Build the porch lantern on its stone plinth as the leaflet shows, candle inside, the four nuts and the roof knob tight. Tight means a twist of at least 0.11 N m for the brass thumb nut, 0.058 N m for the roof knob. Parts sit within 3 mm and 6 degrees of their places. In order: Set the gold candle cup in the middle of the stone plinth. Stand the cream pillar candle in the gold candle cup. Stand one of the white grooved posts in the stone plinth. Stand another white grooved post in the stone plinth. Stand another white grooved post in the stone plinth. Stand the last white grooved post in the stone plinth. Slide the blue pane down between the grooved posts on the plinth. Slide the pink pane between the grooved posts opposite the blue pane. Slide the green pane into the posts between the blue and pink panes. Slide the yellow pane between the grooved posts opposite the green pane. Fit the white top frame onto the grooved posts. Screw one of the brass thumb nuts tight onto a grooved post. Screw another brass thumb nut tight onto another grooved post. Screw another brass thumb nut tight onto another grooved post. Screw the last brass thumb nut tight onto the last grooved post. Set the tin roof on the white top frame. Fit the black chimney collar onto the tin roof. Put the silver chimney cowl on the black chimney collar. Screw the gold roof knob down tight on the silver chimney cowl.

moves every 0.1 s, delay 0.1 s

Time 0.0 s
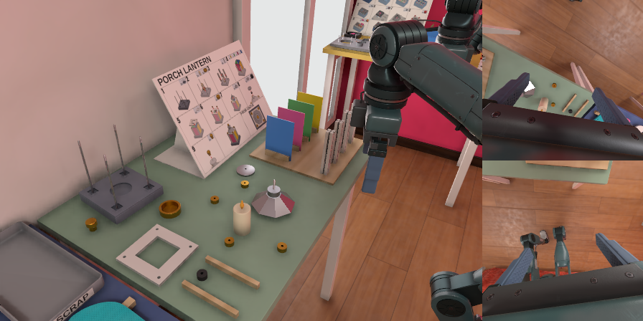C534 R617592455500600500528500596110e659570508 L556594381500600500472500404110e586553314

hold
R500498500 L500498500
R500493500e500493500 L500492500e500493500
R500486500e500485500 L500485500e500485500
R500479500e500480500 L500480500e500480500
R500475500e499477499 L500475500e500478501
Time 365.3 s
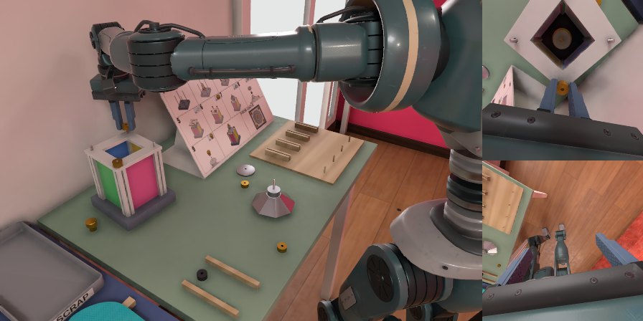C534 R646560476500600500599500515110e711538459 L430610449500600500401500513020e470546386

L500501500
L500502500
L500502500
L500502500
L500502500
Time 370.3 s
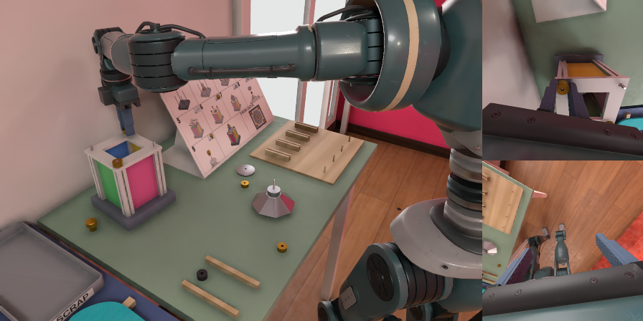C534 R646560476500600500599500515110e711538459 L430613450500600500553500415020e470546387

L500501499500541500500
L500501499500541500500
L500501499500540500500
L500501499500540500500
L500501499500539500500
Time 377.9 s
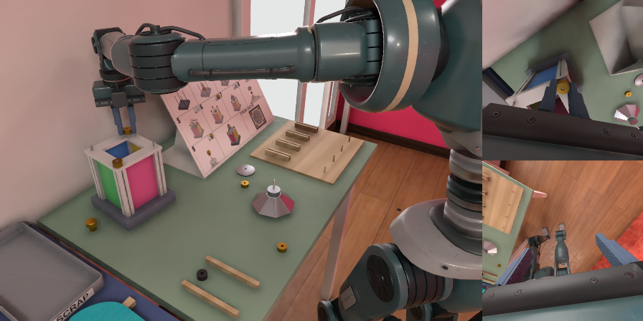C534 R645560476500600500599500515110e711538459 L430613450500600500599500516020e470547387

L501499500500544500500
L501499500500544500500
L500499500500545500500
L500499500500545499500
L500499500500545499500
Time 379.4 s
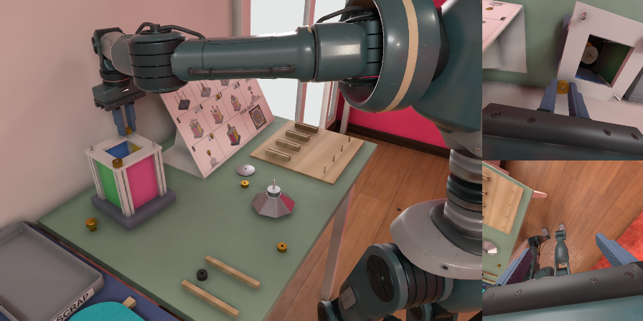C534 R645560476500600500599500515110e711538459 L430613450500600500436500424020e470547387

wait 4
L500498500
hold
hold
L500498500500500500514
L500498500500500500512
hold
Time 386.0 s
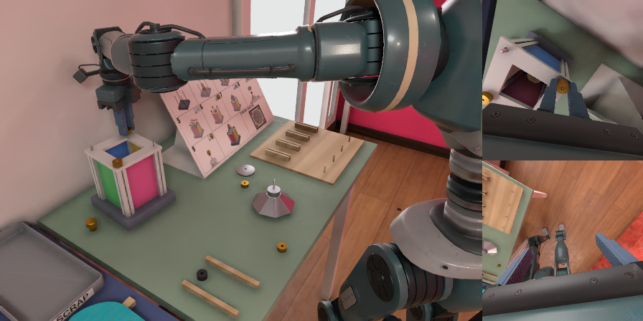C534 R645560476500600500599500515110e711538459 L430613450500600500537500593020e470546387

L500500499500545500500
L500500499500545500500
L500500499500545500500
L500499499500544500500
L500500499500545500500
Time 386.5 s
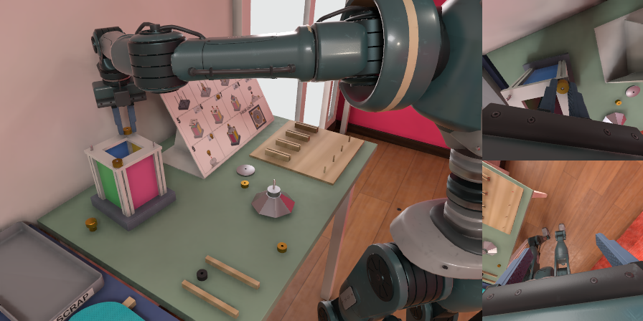C534 R646560476500600500599500515110e711538459 L430613450500600500595500532020e470547387

L500499499500545500500
L500499499500544500500
L500499499500545500500
L500499499500545500500
L500499499500544500500
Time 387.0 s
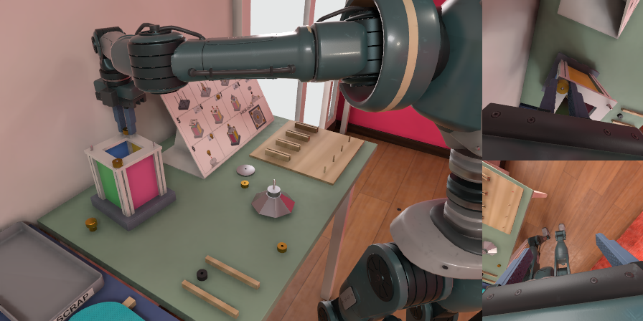C534 R645560476500600500599500515110e711538459 L430613450500600500586500449020e470547387

L500499499500544500500
L500499499500545500500
L500499499500544500500
L500499499500544500500
L500500499500544500500
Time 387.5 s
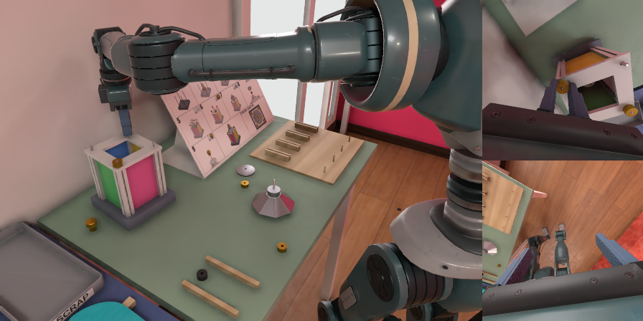C534 R645560476500600500599500515110e711538459 L430613450500600500518500402020e470547387

L500500499500544500500
L500500499500544500500
L499500500500540500500
L499499500500531500500
L499499500500519500500
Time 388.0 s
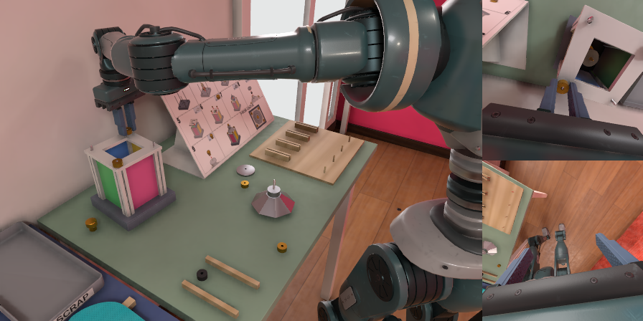C534 R646560476500600500599500515110e711538459 L430613450500600500442500418020e470547387

L500499500500508500500
hold
hold
L500499500500500500515
L500499500500500500512
hold
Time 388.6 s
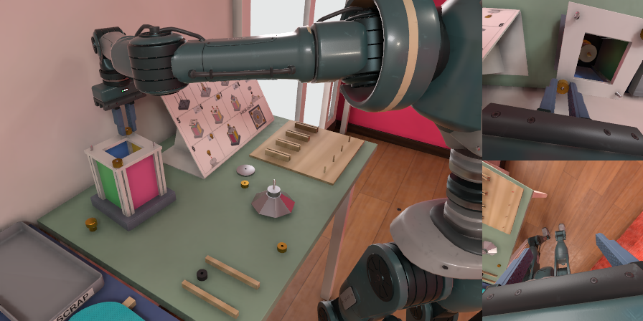C534 R645560476500600500599500515110e711538459 L430613450500600500433500426021e470547387

L500500500
L500501500500494500500
L500501500500484500500
L500500500500471500500
L500500500500458500500
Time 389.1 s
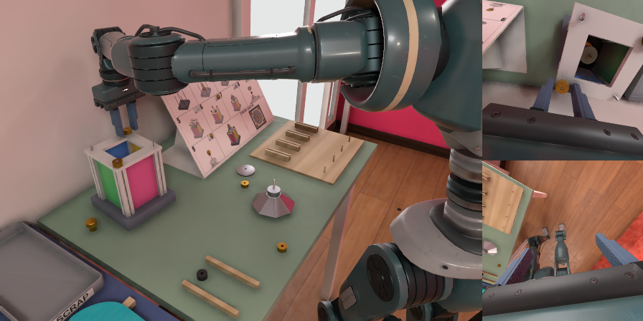C534 R646560476500600500599500515110e711538459 L430613449500600500442500419032e470547387

L500500500500452500500
L500500500500450500500
L500500500500449500500
L500500501500449500500
L500500501500449500500
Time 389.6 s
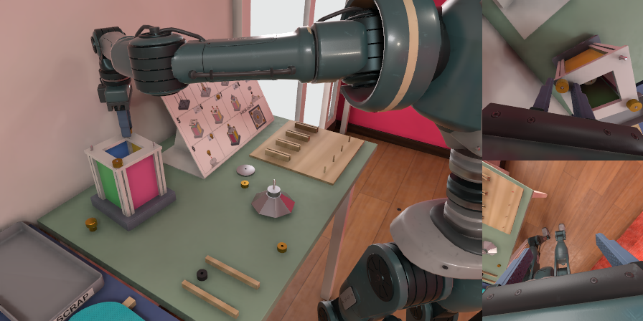C534 R646560476500600500599500515110e711538459 L430613449500600500527500404032e470547387

L500500500500448500500
L500500499500448500500
L500500499500449500500
L500500500500450500500
L500500500500450500500
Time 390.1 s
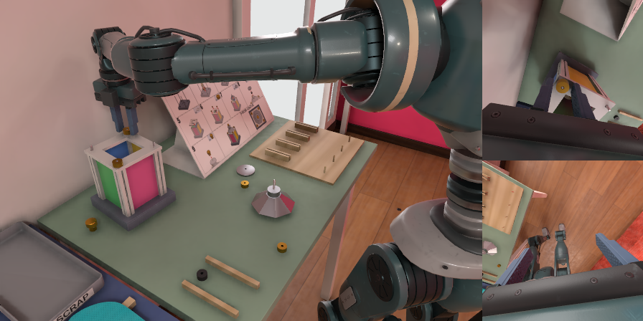C534 R646560476500600500599500515110e711538459 L430613449500600500595500470032e470548387

L500500500500449500500
L500500500500449500500
L500500500499449500500
L500500500499449500500
L500500500500449500500
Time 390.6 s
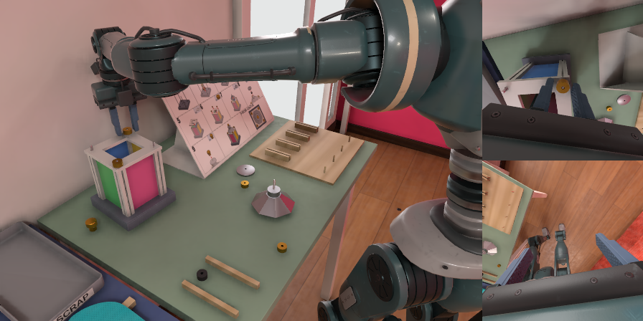C534 R646560476500600500599500515110e711538459 L430613450500600500578500562032e470548387

L501500500500449500500
L500500500500449500500
L500500500500449500500
L500500500500450500500e499496500
L500500500500449500500
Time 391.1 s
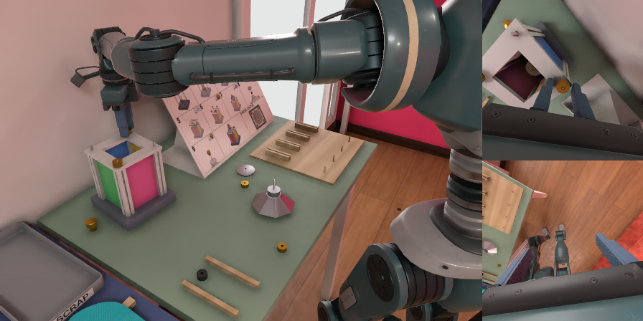C534 R646560476500600500599500515110e711538459 L430613450500600500492500600032e470548387

L500499500500449500500
L500500500500449500500
L500500500500449500500
L500500500499449500500
L499500500499454500500
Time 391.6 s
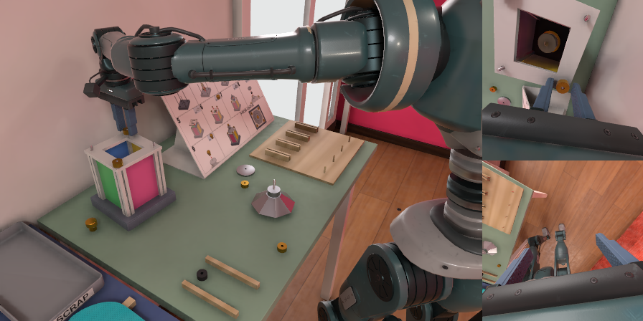C534 R645560476500600500599500515110e711538459 L430613450500600500413500549032e470547386

L500501500500465500500
L500500500500478500500
L500499500500491500500
hold
hold
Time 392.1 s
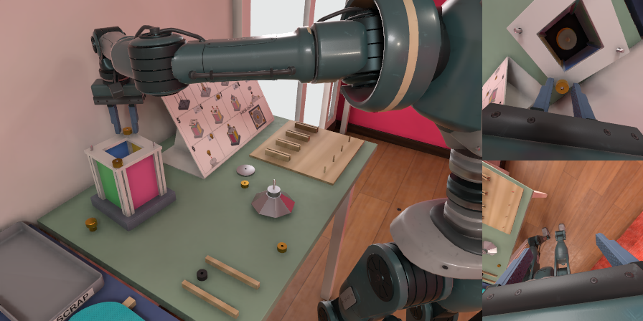C534 R646560476500600500599500515110e711538459 L430613450500600500400500495032e470548387

L500501500500500500480
hold
L500500500
hold
hold
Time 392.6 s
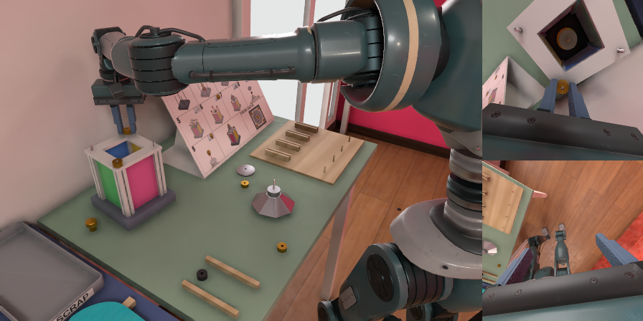C534 R645560476500600500599500515110e711538459 L430613450500600500400500495020e470548387

hold
L500500500500505500500
L500500500500515500500
L500500500500526500500
L500500500500536500500
L500500500500543500500
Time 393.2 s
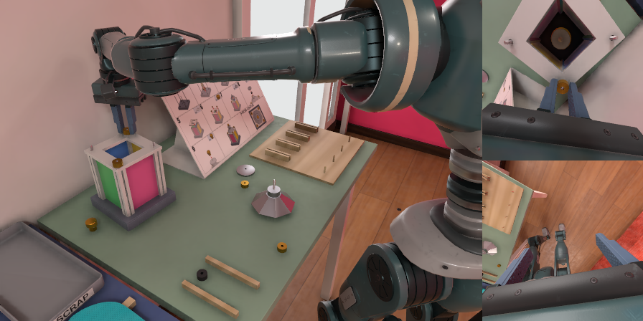C534 R646560476500600500599500515110e711538459 L430613450500600500403500524020e470548387

L500500500500544500500
L500500500500544500500
L500500500500544499500
L500500500500544499500
L500500500500545500500
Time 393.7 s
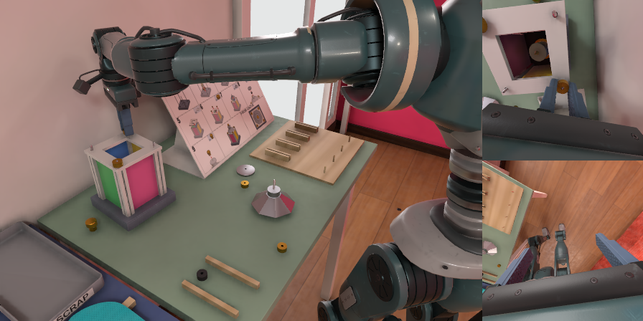C534 R646560476500600500599500515110e711538459 L430613450500600500454500589020e470548387

L500500500500545500500
L500500499500545500500
L500500499501544500500
L500499499501545500500
L500499499500545500500
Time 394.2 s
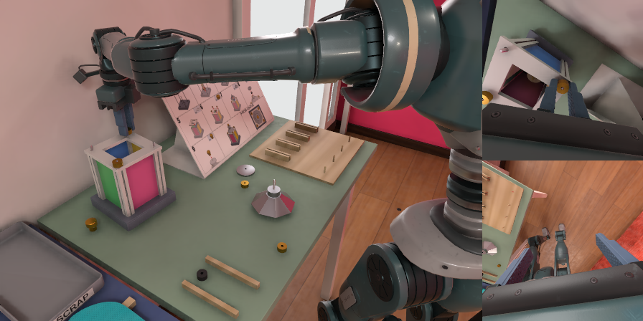C534 R645560476500600500599500515110e711538459 L430613450500600500537500593020e470548387

L500500499500545500500
L500500499500544500500
L500500499500544500500
L500499499500545500500
L500499499500544500500e499496501
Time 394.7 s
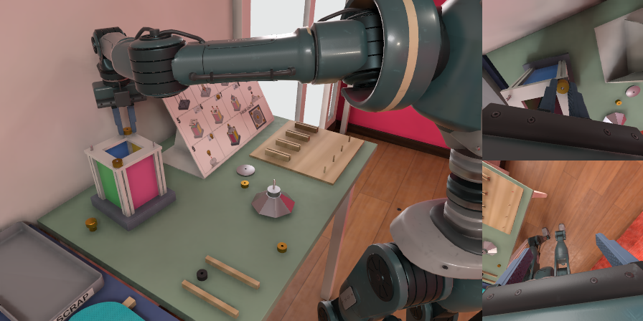C534 R645560476500600500599500515110e711538459 L430613450500600500595500532020e470548387

L500499499500544500500
L500499499500544500500
L500499500500545500500
L500499500500545500500
L500499500500544500500
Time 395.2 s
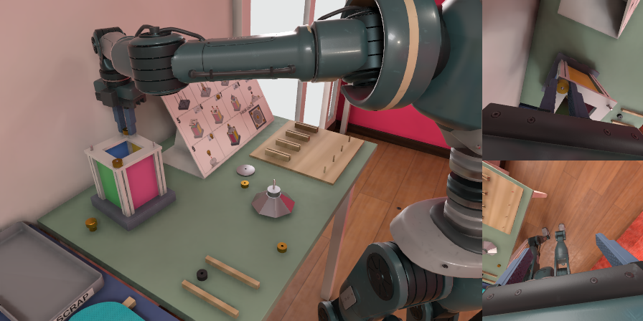C534 R645560476500600500599500515110e711538459 L430613450500600500586500449020e470547387

L500499500500545500500
L500499500500545500500
L500499500500545500500
L499499500500544500500
L499499500500544500500
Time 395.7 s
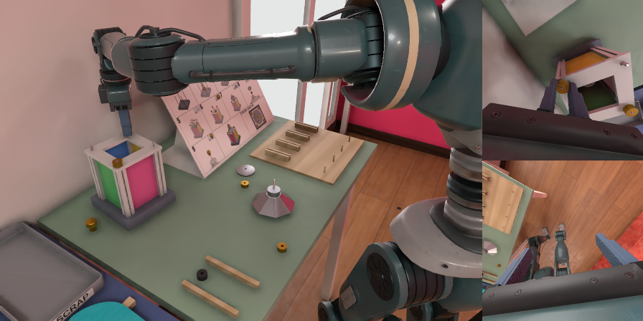C534 R645560476500600500599500515110e711538459 L430613450500600500517500402020e470548387

L499499500500544500500
L500499500500545500500
L500499500500540500500
L500499500500531500500
L500498500500519500500
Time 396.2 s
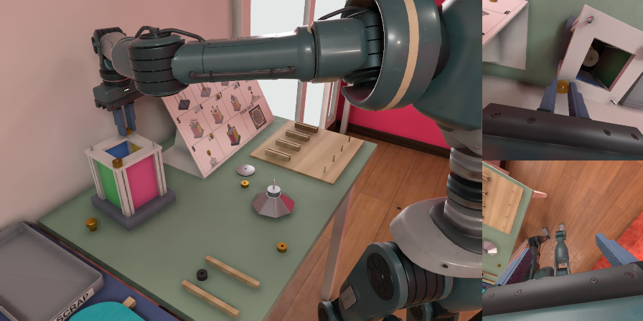C534 R645560476500600500599500515110e711538459 L430613450500600500442500419020e470548387

hold
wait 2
L500498500500500500500
L500498500500500500515
L500498500500500500512
L500499500
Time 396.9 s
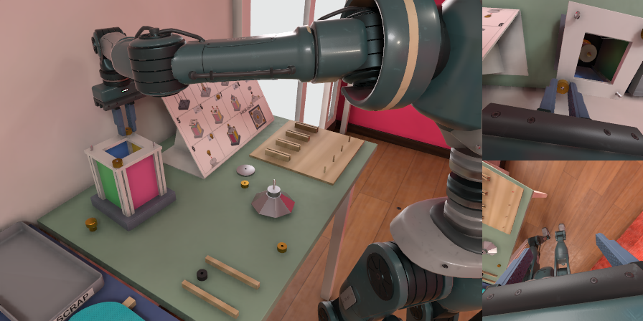C534 R645560476500600500599500515110e711538459 L430613450500600500433500426022e470548387

hold
L500501500500498500500
L500501500500489500500
L500500499500478500500
L500500500500465500500
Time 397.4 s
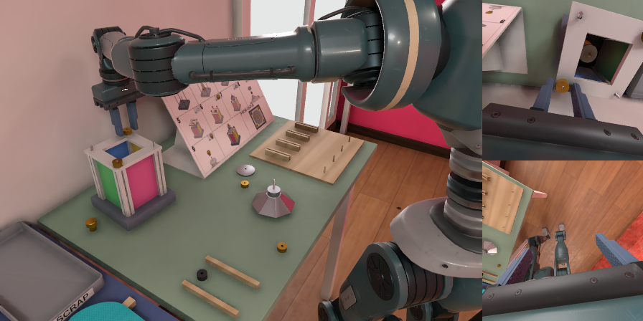C534 R645560476500600500599500515110e711538459 L430613450500600500439500421032e470548387

L500500500500454500500
L500501500500450500500
L500501500500449500500
L500500500500449500500
L500500500500449500500
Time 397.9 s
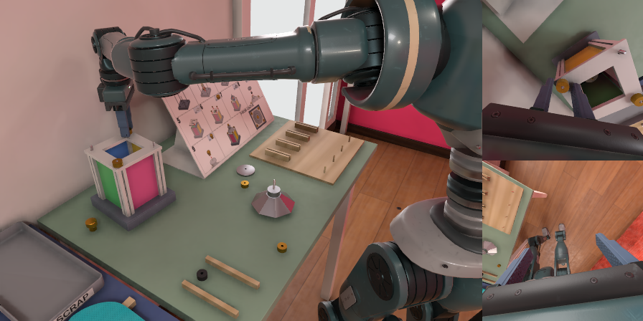C534 R646560476500600500599500515110e711538459 L430613449500600500518500402032e470548387

L501500500500450500500
L501500500500449500500
L500500499500448500500
L499500499500450500500
L500500500500449500500e499496501
